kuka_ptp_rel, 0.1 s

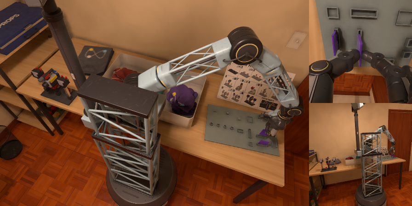R joints 66 54 -10 83 18 43 -93, 317 -735 114, 8 1 -100, 99 13 8, 0, tips 0 -12 175, 30 100 175, 0 10 178, -30 99 175. Torso joints 581. Base. Camera -507 -310 1181, 57 22 -79, 36 -93 0

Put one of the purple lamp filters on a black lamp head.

PTP_REL {A1 -0.10, A2 -1.13, A3 -0.16, A4 0.11, A5 -0.31, A6 1.00, A7 0.29}
